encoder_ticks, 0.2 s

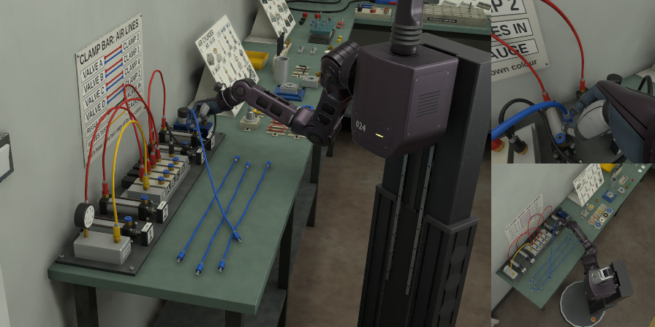R joints -22 27 70 94 44 -56 47, 232 -647 123, 71 2 -71, -1 -100 -4, 2, tips 12 29 104, 13 49 106, 6 38 53, -8 36 47, -17 32 45. Torso joints 769. Base. Camera 1131 990 924, -50 -74 -45, -84 55 3
1797,2357,2849,3117,2544,1405,2579,2,12,29,104,13,49,106,6,38,53,-8,36,47,-17,32,45,769,0,0,2048

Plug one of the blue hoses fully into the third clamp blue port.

1807,2356,2844,3106,2537,1411,2583,0,14,48,97,17,28,96,6,38,52,-8,36,47,-16,32,46,769,0,0,2048
